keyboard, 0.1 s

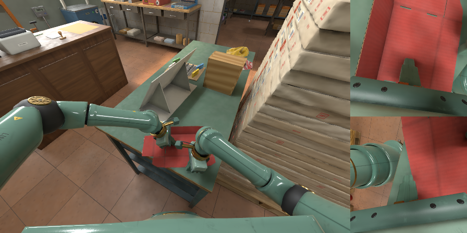R 60 576 190, -26 96 -12, -3 12 99, 0. L -4 574 310, 48 88 2, 3 1 -100, 0. Base. Head -2 50. Camera 591, 0 77 64, 100 0 0

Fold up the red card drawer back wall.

R> r1
